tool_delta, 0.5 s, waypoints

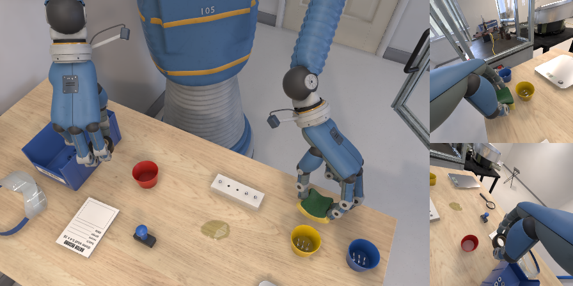R -293 707 546, 0 100 0, 4 0 -100, 51, tips 27 33 198, 42 108 200, 11 112 199, -19 69 90. L 270 816 442, -11 96 -26, -82 6 57, 59, tips 26 -34 199, 42 -119 200, 12 -119 200, -18 -65 103. Camera 1761, 0 79 61, 100 0 0

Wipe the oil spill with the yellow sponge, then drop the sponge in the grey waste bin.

R501500501500500500486t501517497i499491498m500492497r500500500 L544556489493500520485t500494499i500502500m500503499r500500501
